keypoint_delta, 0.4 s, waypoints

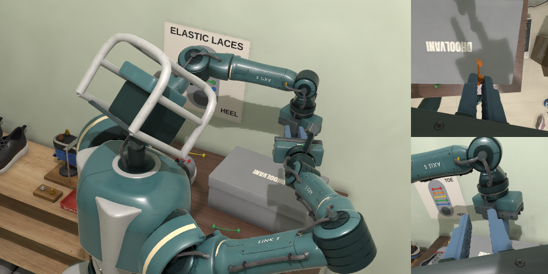R 268 715 1155, 5 5 100, 100 0 -5, 24. L 311 853 1282, 2 100 2, 76 -1 -65, 8. Base. Camera 1113, 4 54 84, 100 -7 0

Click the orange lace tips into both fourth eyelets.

R500500500 L480427474495500495526500504 B500500500
